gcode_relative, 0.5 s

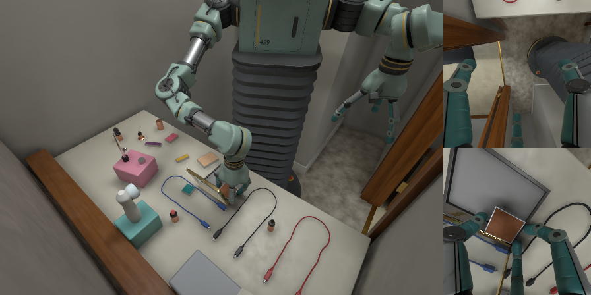R 512 -77 24, -1 -1 -100, 45 89 -1, 56, tips 0 -63 148, 18 12 146, -19 11 146. L 359 276 260, 0 0 -100, 0 -100 0, 142, tips 0 82 147, 71 -41 147, -71 -41 147. Base. Camera 950 4 652, -71 -18 -68, -22 97 -3

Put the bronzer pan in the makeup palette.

T1 G91 G1 X3.1 Y5.7 Z0.5 A0.0 B0.0 C0.0 S56.7
T1 M100 (thumb) 0.0 3.7 -0.1
T1 M100 (index) 0.9 0.5 0.3
T1 M100 (middle) -1.1 -0.6 0.0
